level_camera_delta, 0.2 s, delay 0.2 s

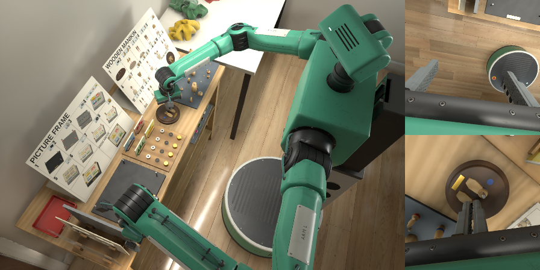R -109 1204 846, 1 100 0, -92 1 -40, 4. L -123 886 212, 0 100 0, 36 0 93, 110. Base. Camera 1252, 3 86 50, 100 -4 0

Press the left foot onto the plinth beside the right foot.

R500494504500504501515 L500500500500500500500 B500500500
